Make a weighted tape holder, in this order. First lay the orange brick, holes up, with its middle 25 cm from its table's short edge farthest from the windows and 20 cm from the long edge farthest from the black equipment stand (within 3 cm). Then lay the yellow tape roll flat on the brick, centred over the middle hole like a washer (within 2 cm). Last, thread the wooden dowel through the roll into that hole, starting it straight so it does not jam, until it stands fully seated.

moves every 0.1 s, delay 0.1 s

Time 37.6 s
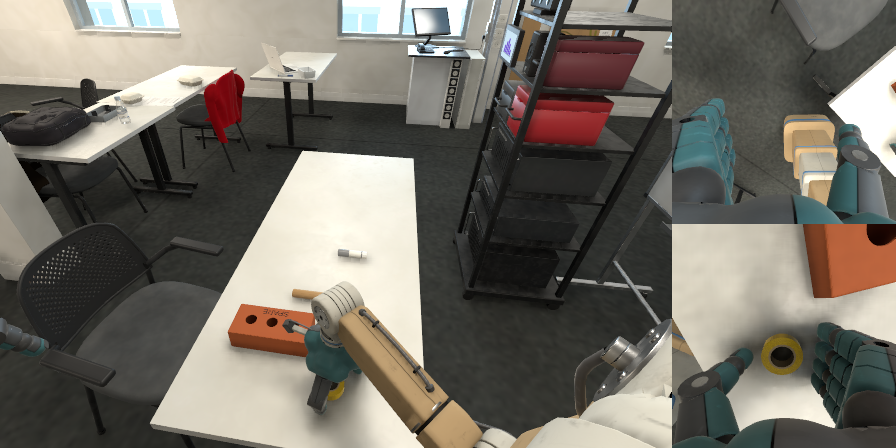C536 R494686356496600506541497591090t500440680i543556683m514556683r486556683l457556683e547628286 L354622320500600500581500558157t500597680i543407683m514407683r486407683l457407683e390584251 E464536

Rt500511500i500489500m500489500r500489500l500489500
Rt500512500i500488500m500488500r500488500l500488500
Rt500512500i500488500m500488500r500488500l500488500
Rt500512500i500488500m500488500r500488500l500488500
Rt500512500i500488500m500488500r500488500l500488500
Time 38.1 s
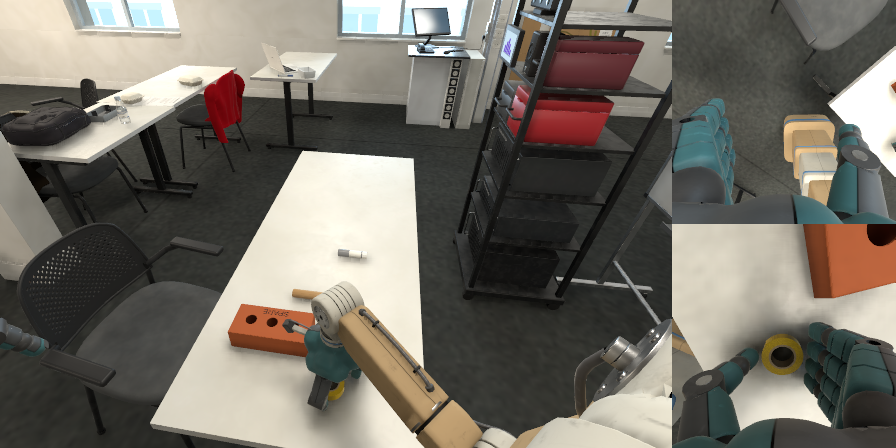C536 R494686356496600505541497591064t500451680i543541684m514541684r486541684l457541684e547628286 L354622320500600500581500558157t500597680i543407683m514407683r486407683l457407683e390584251 E464536

Rt500512500i500495500m500495500r500495500l500495500
Rt500507500i500495500m500499500r500495500l500495500
Rt500503500i500499500m500499500r500499500l500499500
Rt500505498i500497499m500497499r500497499l500497499
Rt500509498i500496499m500496499r500496499l500496499
hold
Rt500510498i500496499m500496499r500496499l500496499
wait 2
R499490499
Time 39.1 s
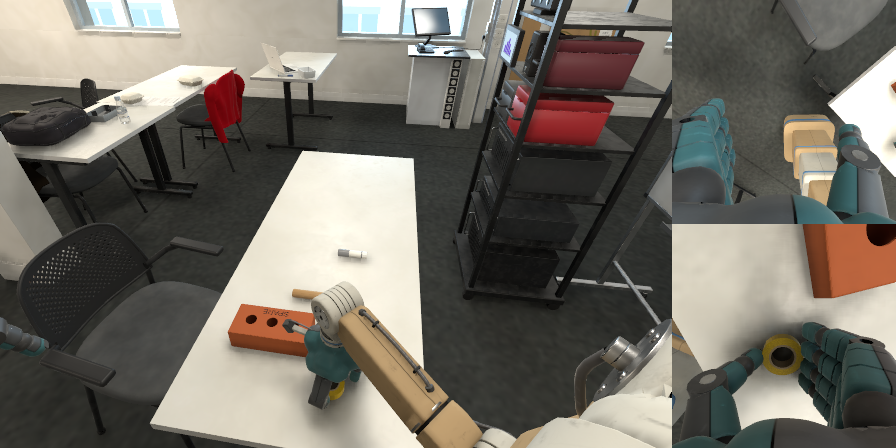C536 R494686356496600506541497591053t500456680i543535683m514535683r486535683l457535683e547628286 L354622320500600500581500558157t500597680i543407683m514407683r486407683l457407683e390584251 E464536

R498480501
R494474504
R493475506
R495484504
hold
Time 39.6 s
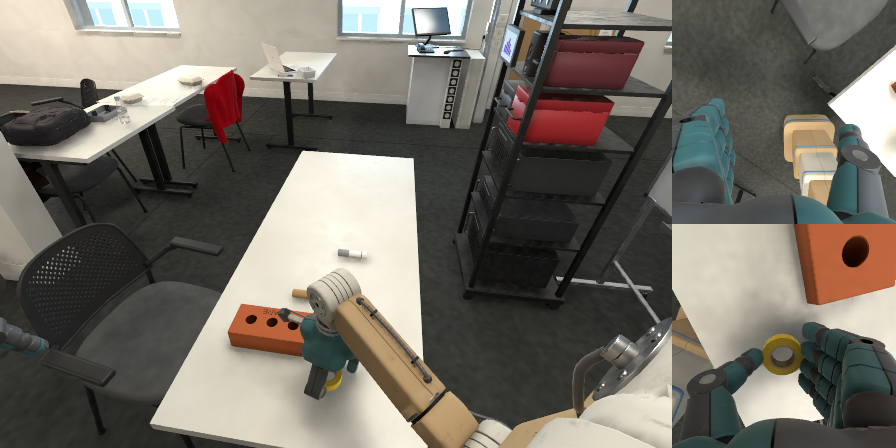C536 R492677358496600506541496591053t500456680i543535683m514535683r486535683l457535683e546627290 L354621320500600500581500558157t500597680i543407683m514407683r486407683l457407683e390584251 E464536

R500498499
hold
R500496500
R500487501
R496477504500498500500
